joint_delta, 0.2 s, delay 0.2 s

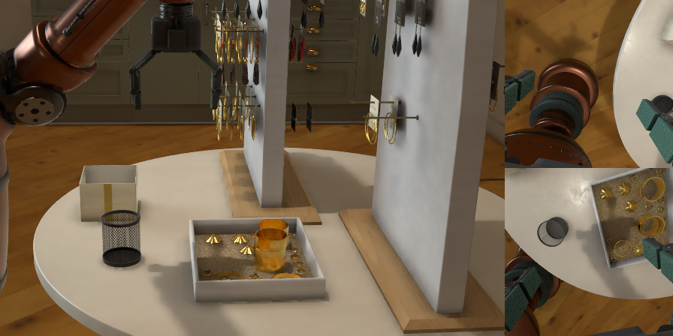R joints 39 143 -34 135 132 -68 17, 319 -487 337, 0 0 -100, 0 -100 0, 138. L joints 81 22 -49 119 90 -115 110, 426 -70 271, 0 0 -100, 0 -100 0, 138. Torso joints 357. Camera -1222 -459 749, 94 -11 -33, -11 -99 3

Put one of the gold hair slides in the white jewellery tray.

R499457515504468491523460 L500499499498499500499500
